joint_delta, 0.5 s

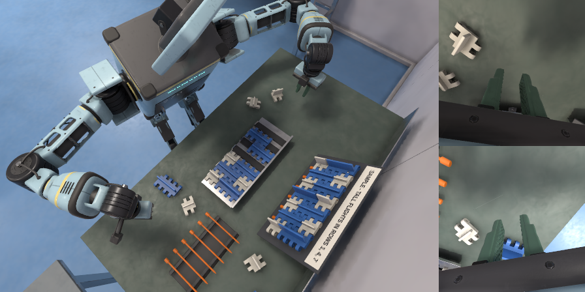R joints 125 72 -86 111 -84 99 -102, 446 -389 131, 0 0 -100, -62 -79 0, 24. L joints 146 80 -108 119 -81 96 -43, 404 407 132, 0 0 -100, 99 15 0, 24. Torso joints 397. Base. Camera 716 -262 962, -35 26 -90, 60 80 -1

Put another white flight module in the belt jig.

R500500500500500500500500 B532428648
